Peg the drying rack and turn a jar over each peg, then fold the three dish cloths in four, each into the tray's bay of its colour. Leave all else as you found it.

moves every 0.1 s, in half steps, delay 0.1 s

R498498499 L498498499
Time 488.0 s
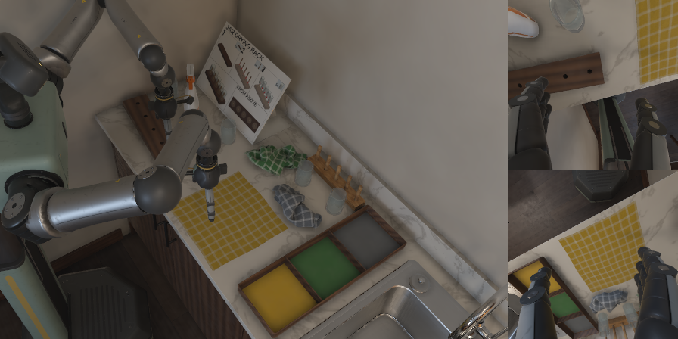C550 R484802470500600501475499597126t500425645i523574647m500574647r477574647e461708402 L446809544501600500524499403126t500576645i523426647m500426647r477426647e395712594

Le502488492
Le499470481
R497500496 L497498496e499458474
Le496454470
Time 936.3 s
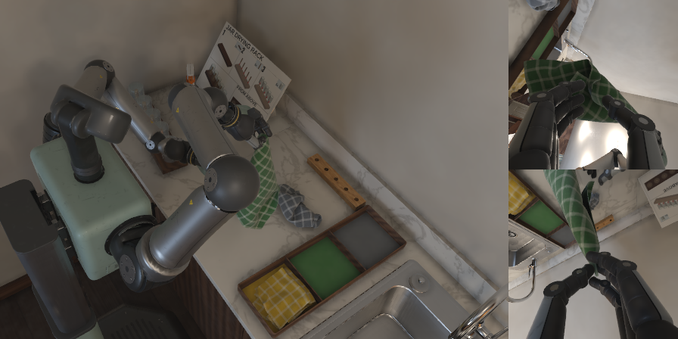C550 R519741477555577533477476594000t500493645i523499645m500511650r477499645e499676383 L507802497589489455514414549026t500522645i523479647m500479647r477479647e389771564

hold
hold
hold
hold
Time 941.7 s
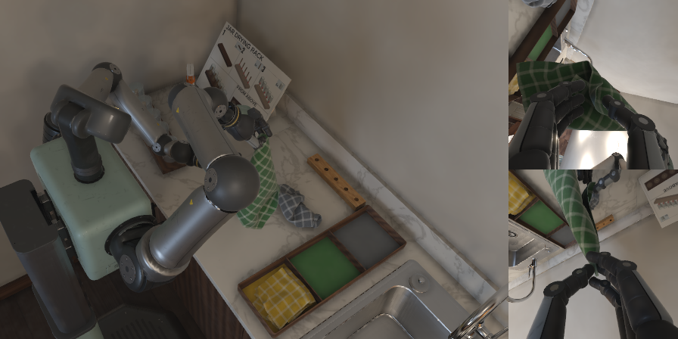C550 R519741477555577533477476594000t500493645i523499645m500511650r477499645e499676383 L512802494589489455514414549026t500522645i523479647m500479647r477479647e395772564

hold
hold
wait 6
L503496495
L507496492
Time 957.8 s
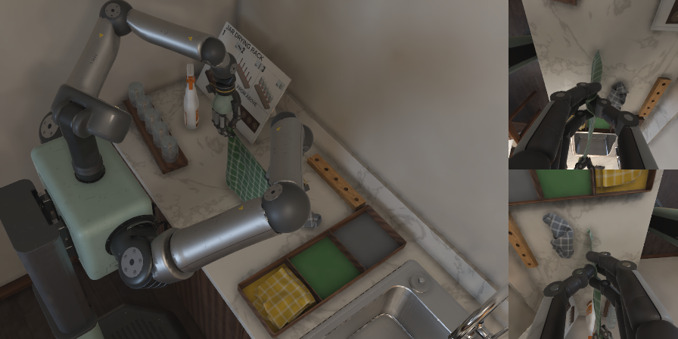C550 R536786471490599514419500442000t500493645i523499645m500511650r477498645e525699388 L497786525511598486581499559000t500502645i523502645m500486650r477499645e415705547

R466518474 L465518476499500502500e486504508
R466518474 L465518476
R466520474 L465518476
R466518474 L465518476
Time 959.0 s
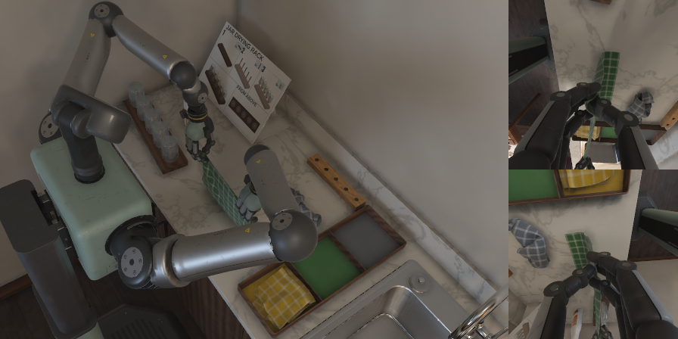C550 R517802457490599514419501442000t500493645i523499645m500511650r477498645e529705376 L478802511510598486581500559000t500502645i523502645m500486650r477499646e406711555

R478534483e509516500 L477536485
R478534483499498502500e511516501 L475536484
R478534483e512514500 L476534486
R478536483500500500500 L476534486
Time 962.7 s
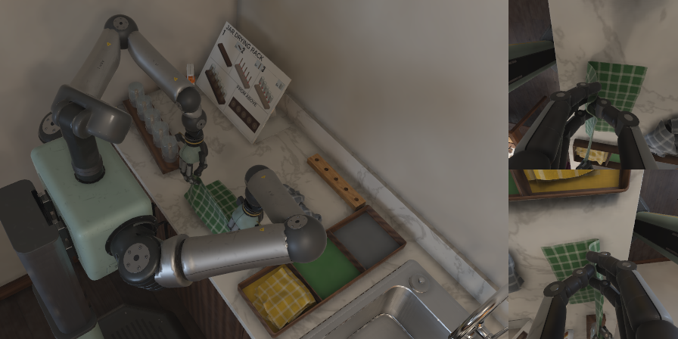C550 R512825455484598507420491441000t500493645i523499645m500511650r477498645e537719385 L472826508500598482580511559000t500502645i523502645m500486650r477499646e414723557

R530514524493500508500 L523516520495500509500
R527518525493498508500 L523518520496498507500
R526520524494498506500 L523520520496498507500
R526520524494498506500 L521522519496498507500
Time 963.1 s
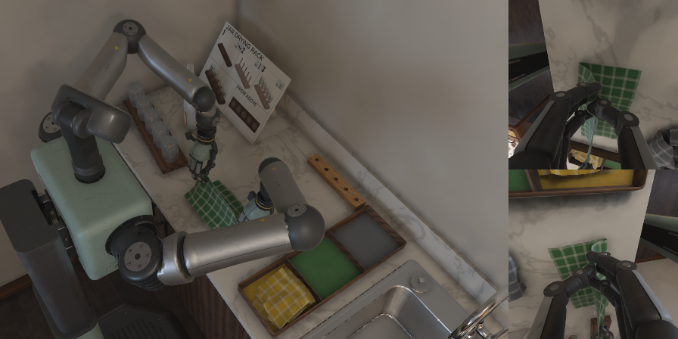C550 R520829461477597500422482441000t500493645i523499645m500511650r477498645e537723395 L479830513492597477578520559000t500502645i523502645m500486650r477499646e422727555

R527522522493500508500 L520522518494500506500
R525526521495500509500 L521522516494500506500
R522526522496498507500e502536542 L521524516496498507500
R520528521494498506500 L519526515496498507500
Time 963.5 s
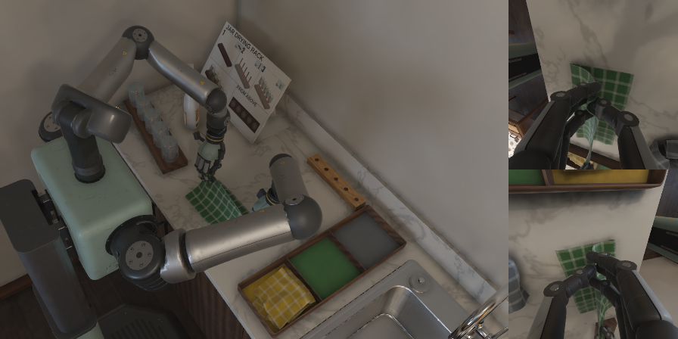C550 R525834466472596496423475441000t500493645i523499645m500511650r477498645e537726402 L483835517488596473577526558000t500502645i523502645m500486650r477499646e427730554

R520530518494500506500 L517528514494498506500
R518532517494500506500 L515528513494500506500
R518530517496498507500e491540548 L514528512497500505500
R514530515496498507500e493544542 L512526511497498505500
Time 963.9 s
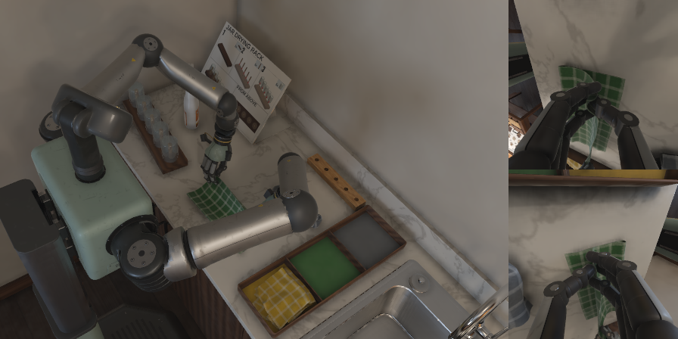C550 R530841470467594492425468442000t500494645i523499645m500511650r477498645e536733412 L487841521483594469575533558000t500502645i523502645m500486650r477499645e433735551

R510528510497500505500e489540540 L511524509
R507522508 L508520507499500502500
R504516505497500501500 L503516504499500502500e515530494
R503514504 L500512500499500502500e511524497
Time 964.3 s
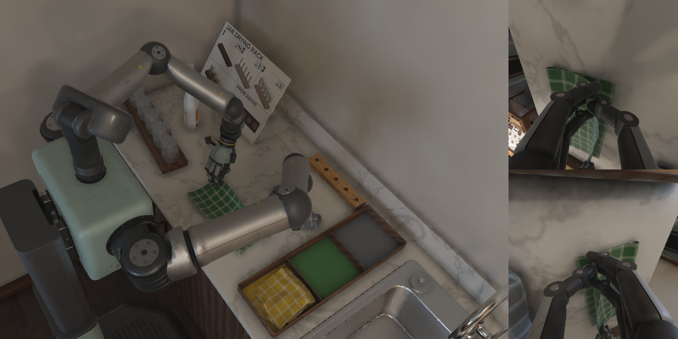C550 R533848473463592489427464442000t500494645i523499645m500511650r477498645e534741420 L490847523480592467573536558000t500502645i523502645m500486650r477500645e438741549

R501510503500500500500 L500508500
L500504500
hold
hold
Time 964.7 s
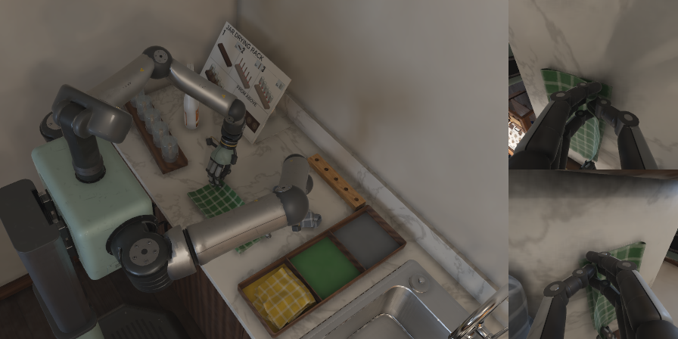C550 R533850474462592488427463443000t500494645i523499645m500511650r477498645e534743421 L490849524480592466573537557000t500502645i523502645m500486650r477500645e439742549

hold
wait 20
Lt500493497i500499500
Rt500501498i500506500m500494496r500506501 Lt500500498i500493501m500508496r500495500
Rt500491500i500515502m500503497r500515502 L498496499t500512500i500484502m500499497r500486501
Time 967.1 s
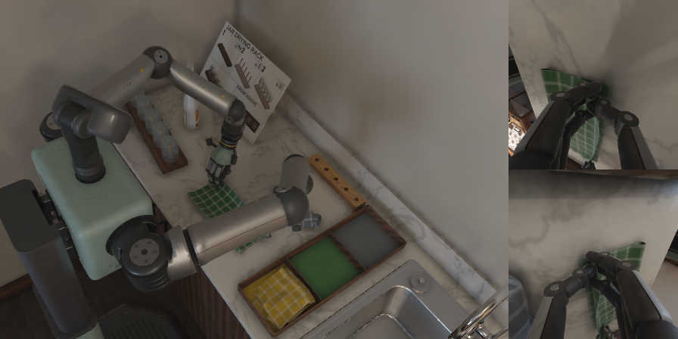C550 R533850474463592488427463443000t500494645i523499645m500511650r477498645e534742421 L490849524480592467573537557000t500502645i523502645m500486650r477500645e439742549

Rt500485500i500514500m500509497r500519501 Lt500519500i500485501m500494497r500481501
Rt500484501i500516501m500510498r500516501 Lt500519501i500484502m500492498
Rt500489501r500511501 Li500489501m500493500r500490501
Rt500495500m500503500 Lt500506500m500497500
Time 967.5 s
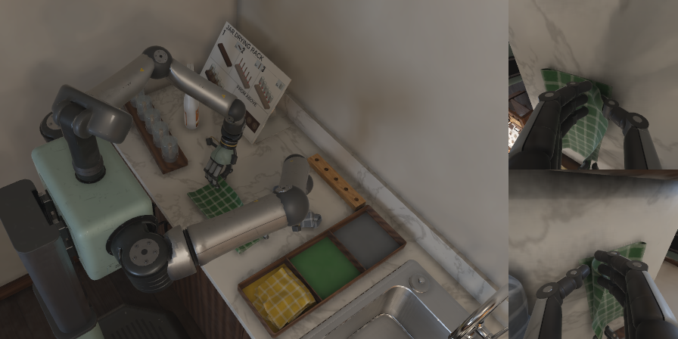C550 R533850474463592488427463443016t500483645i523512646m500517646r477514646e534742421 L490849524480592467573537557016t500516645i523487646m500483647r477484646e439742549

hold
Ri500502500
R499496497
L497496498
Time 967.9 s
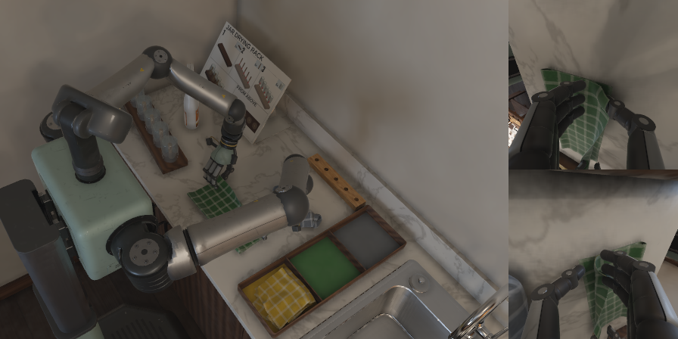C550 R533850474463592488427463443024t500478645i523520646m500520646r477520647e534742421 L490849524480592467573537557024t500522645i523480647m500480647r477480647e439742549

R498496499
R497496498 L499496497
hold
hold
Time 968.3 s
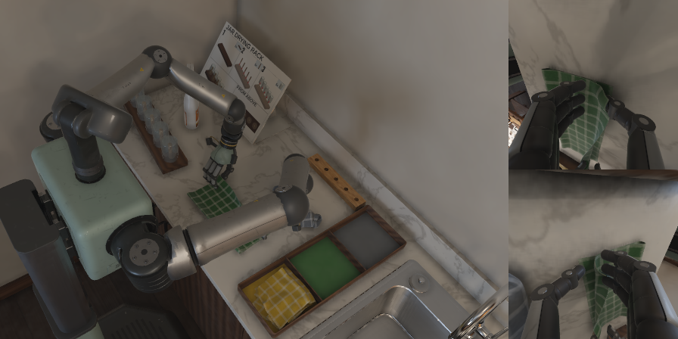C550 R533849474463592488427463443024t500478645i523520646m500520646r477520647e534742421 L490849524480592467573537557024t500522645i523480647m500480647r477480647e439742549

L498498499
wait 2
R504490500 L501490503
R511480501 L502482508
R509468496502504497500 L507474513501502498500
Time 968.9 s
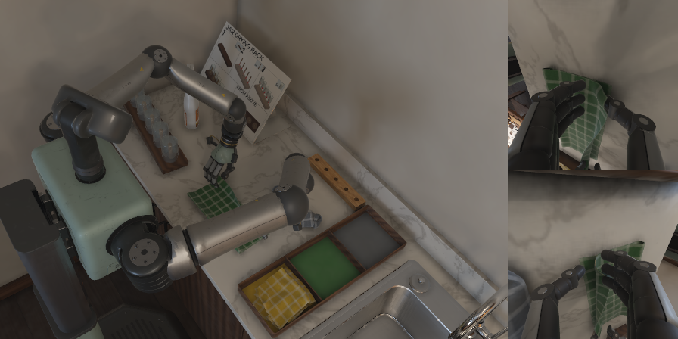C550 R534848474462592488427463443024t500478645i523520646m500520646r477520647e534742421 L491847524480592467573537558024t500522645i523480647m500480647r477480647e439741549

R500462488503510490500 L508468514504504497500
R487464479504516484500 L506464506508510493500
R475464472506518478500 L502464501512516486500
R468464471507520476500 L498466499515518486500
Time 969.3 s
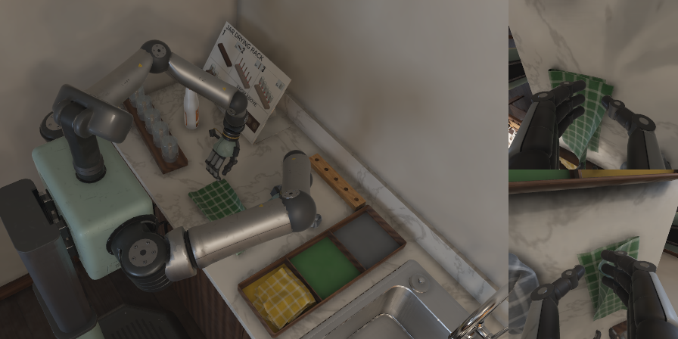C550 R534841471470595494419471449024t500478645i523520646m500520646r477520647e537736413 L492841527482594472578531555024t500522645i523480647m500480647r477480647e438737548

R466466474507520479500 L498466499514518487500
R472472477506518481500 L500470500513516489500
R476476482504516484500 L502476501510514490500
R483480486504512489500 L500482500508512493500
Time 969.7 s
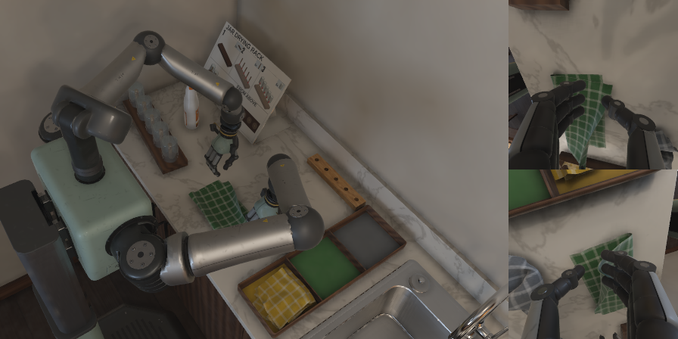C550 R527833466487599502409489461024t500478645i523520646m500520646r477520647e539731397 L493834527489598485587517546024t500522645i523480647m500480647r477480647e434728549

R487486490502508492500 L498486499506508494500
R492492493 L498492499
hold
R498500499500500500500
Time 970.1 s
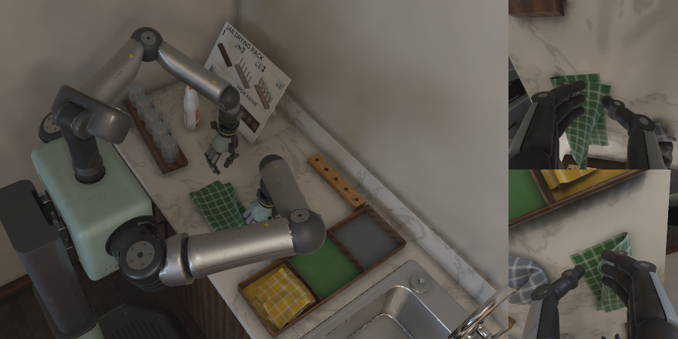C550 R526832465491599504407493464024t500478645i523520646m500520646r477520647e539729395 L493832528491599488589514543024t500522645i523480647m500480647r477480647e433726549

hold
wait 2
R497496498t500501500i500499500m500499500r500498500 L497498498
R495494497t500505500i500496500m500495500r500495500
R491490495
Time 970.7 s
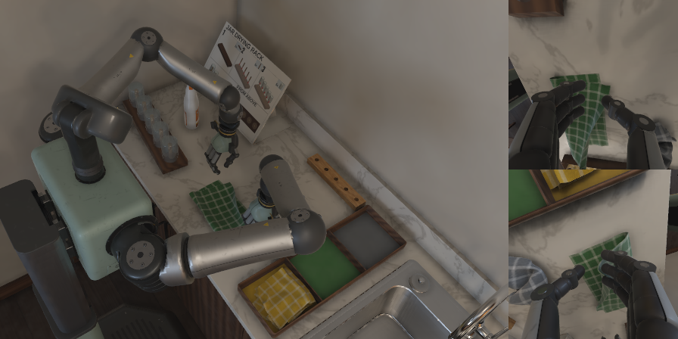C550 R526832465491599504407493464023t500478645i523520646m500520646r477519647e539729394 L493832528491599487589514543024t500522645i523480647m500480647r477480647e433726549

R491488492i500496500m500495500r500495500
R491488492t500505500i500495500m500495500r500495500
R491490492t500505500m500495500r500495500
R491490495i500495500m500495500r500495500
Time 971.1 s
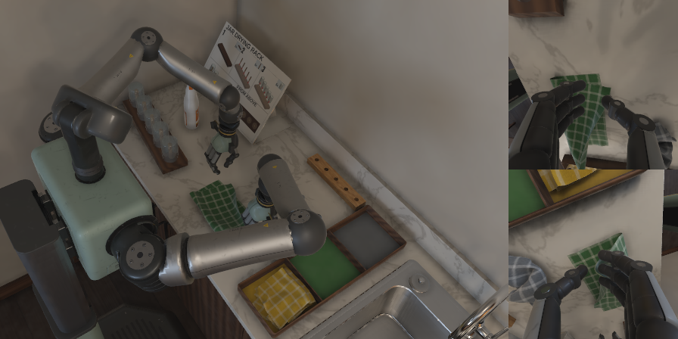C550 R524829463491599504407493464012t500484645i523515646m500514647r477513647e539728393 L493832528491599487589514543024t500522645i523480647m500480647r477480647e433726549

R491488495t500505500i500495500m500495500r500494500
R491488492t500505500i500495500m500495500r500494500
R491488492i500495500m500495500r500494500
R492488493t500505500i500495500m500494500r500494500
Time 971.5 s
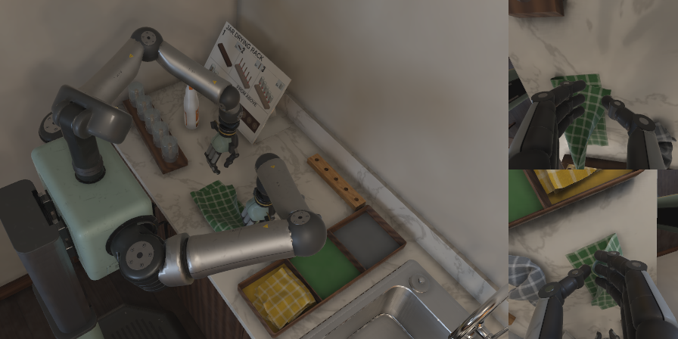C550 R523828463491599504407493465003t500488645i523510647m500509647r477508647e539727392 L493832528491599487589514543024t500522645i523480647m500480647r477480647e433726549

R493490496t500505500i500495500m500494500r500494500
R493494496t500505500i500495500m500493499
R495496497t500506500i500495500
Rt500504498i500499500m500495498r500498499
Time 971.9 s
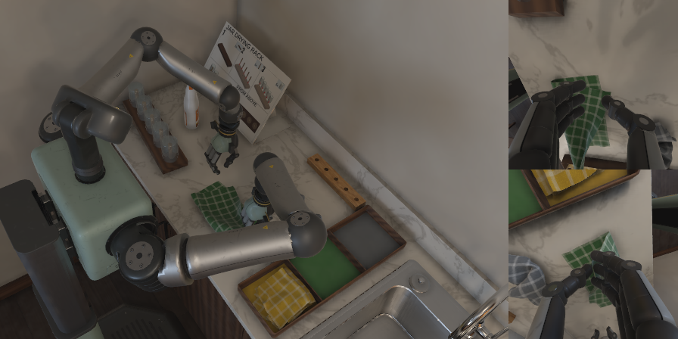C550 R522826462491599504407493464000t500490646i523505647m500507648r477501647e539727391 L493832528491599487589514543024t500522645i523480647m500480647r477480647e433726549

Rt500508497i500498499m500492497r500497499
Rt500511495i500497498m500489496r500496498
hold
hold
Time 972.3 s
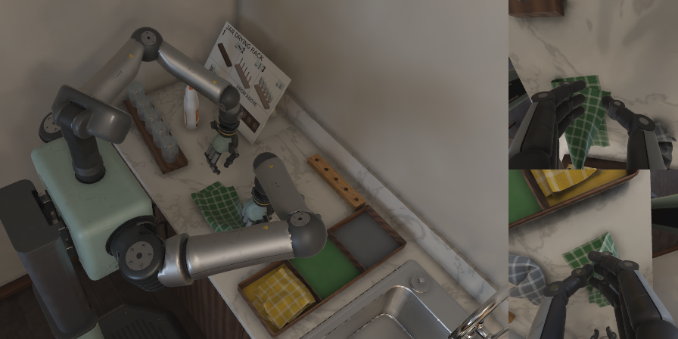C550 R522826462491599504407493464000t500492646i523501646m500508649r477498646e539726391 L493832528491599487589514543024t500522645i523480647m500480647r477480647e433726549

hold
Ri500499500
R497498501
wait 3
L506500490498502503500t500503500i500497500m500497500r500497500
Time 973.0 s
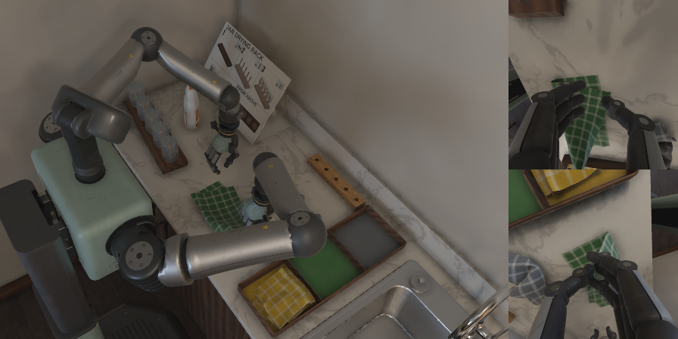C550 R521826462491599504407493464000t500493646i523499645m500508649r477497645e539726391 L493832528491599487589514543024t500522645i523480647m500480647r477480647e433726549

L514502480496502507500
L522504469493502512500
L529506461491502516500
L532508456491502516500
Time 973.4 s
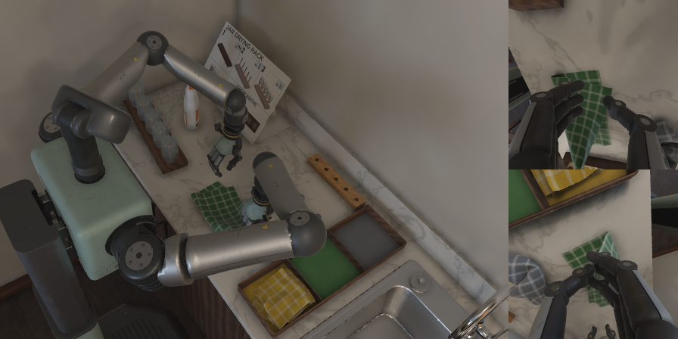C550 R521826462491599504407493464000t500493646i523499645m500508649r477497645e539726391 L496832524485598484589520542029t500524645i523478647m500477647r477477647e439728545

L532508456491504516500
L530508455488504516500
L529508457488502516500
L531508458491502516500
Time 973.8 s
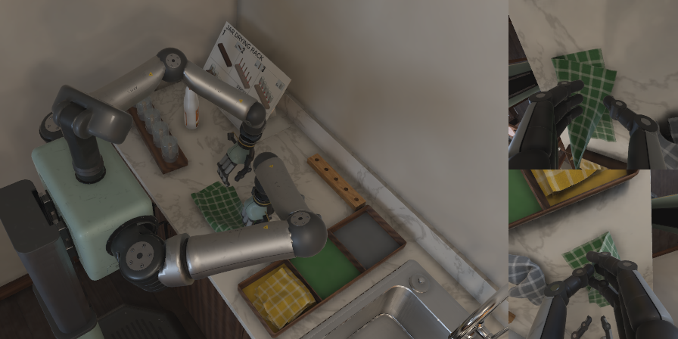C550 R522826462491599504407493464000t500493646i523499645m500508649r477497645e539726391 L503835514472593477586534537030t500524645i523477647m500477647r477477647e453733532

L531510458491502516500
L526514457490502513500
L522522457492502509500e540542417
L509534468497502505500e524544445
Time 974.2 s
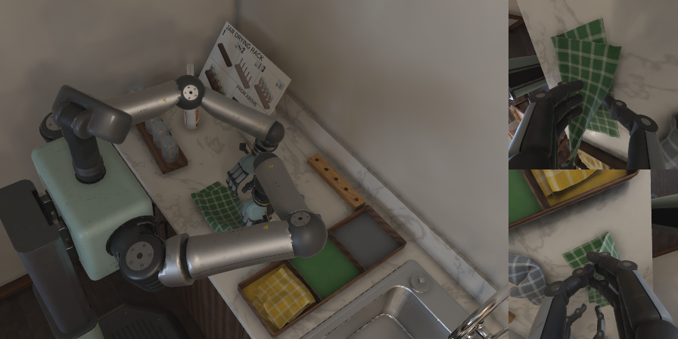C550 R522826462491599504407493464000t500493646i523499645m500508649r477497645e539726391 L510837505461587471582547533030t500524645i523477647m500477647r477477647e467741513

L497542480e511550467
L488542484e505542491
L483534486e501524507
L476520489
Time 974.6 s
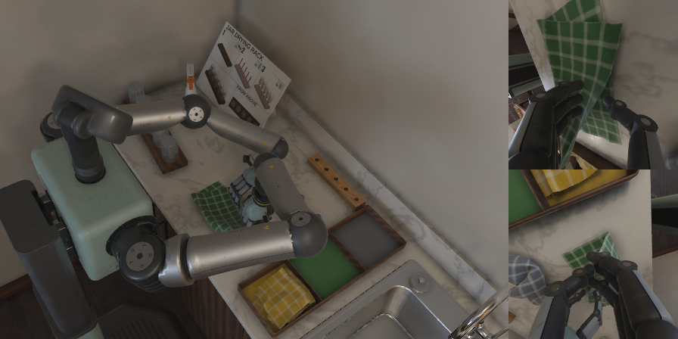C550 R522826462491599504407493464000t500493646i523499645m500508649r477497645e539726391 L512845499459586470581550531030t500524645i523477647m500477647r477477647e470750506

L473506492
L474500492
L480498495
hold
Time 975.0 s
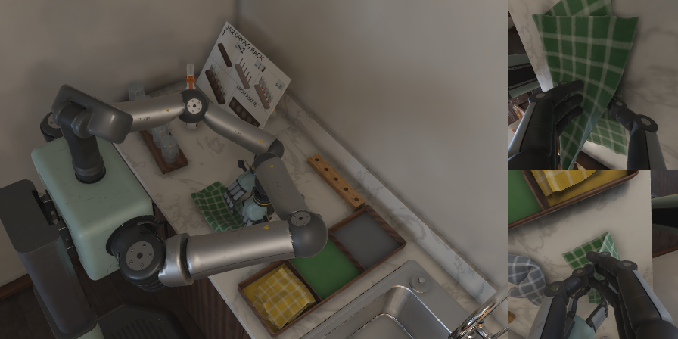C550 R522826462491599504407493464000t500493646i523499645m500508649r477497645e539726391 L507849497459586470581550531030t500524645i523477647m500477647r477477647e468750512

L494498499
hold
hold
hold
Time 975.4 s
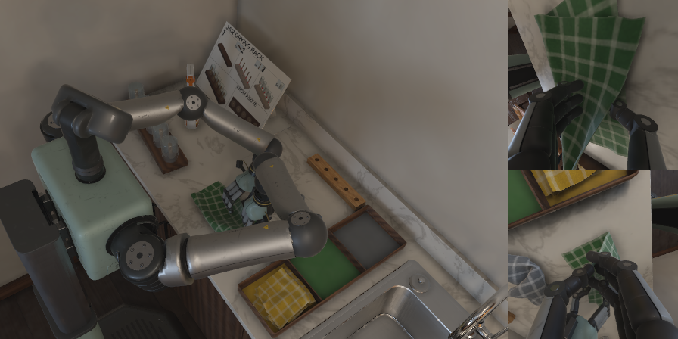C550 R522826462491599504407493464000t500493646i523499645m500508649r477497645e539726391 L507849497459586470581550531030t500524645i523477647m500477647r477477647e467749513

hold
L493498501
hold
L495498502
hold
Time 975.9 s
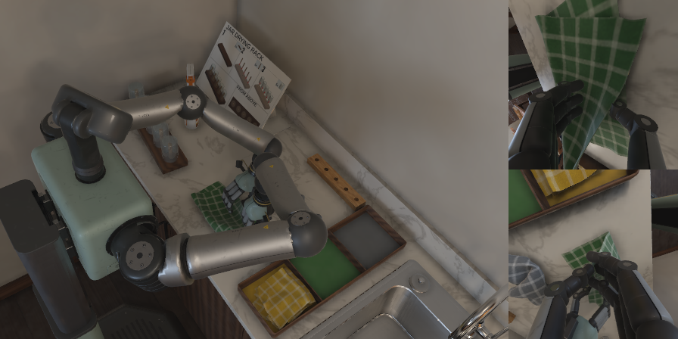C550 R522826462491599504407493464000t500493646i523499645m500508649r477497645e539726391 L506848497459586470581550531030t500524645i523477647m500477647r477477647e467749514

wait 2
L493498505
L489498512
L486498520
L485498526
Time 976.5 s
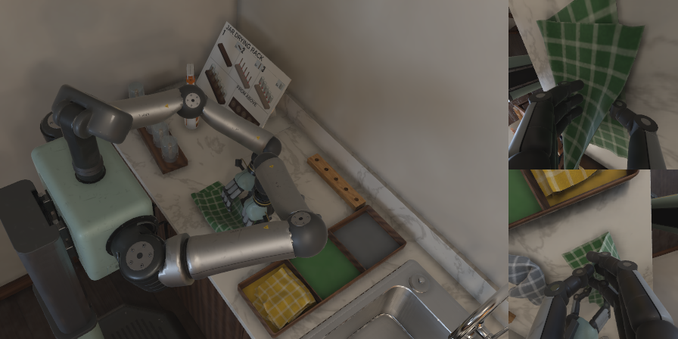C550 R522826462491599504407493464000t500493646i523499645m500508649r477497645e539726391 L505848499459586470581550531030t500524645i523477647m500477647r477477647e466749515

L484498528
L483498527
L483498527
L484498528
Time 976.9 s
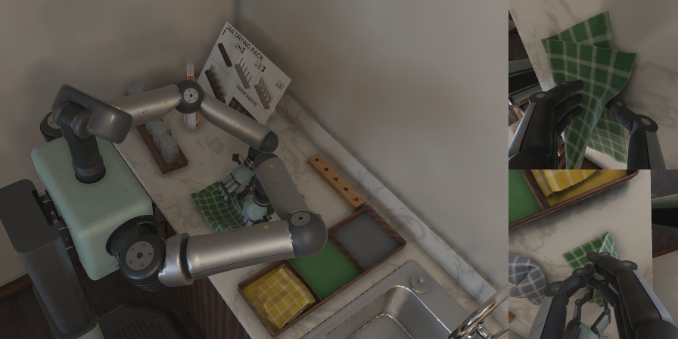C550 R522826462491599504407493464000t500493646i523499645m500508649r477497645e539726391 L503848505459586470581550531030t500524645i523477647m500477647r477477647e465748519

L486498524
L489498519
L490500513
L492498509
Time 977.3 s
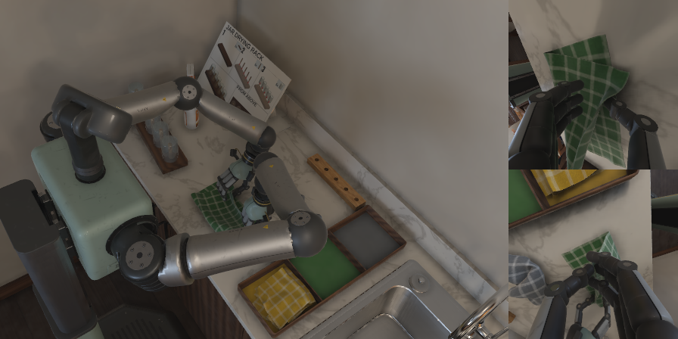C550 R522826462491599504407493464000t500493646i523499645m500508649r477497645e539726391 L501848510459586470581550531030t500524645i523477647m500477647r477477647e463747522

L494498506
hold
hold
hold
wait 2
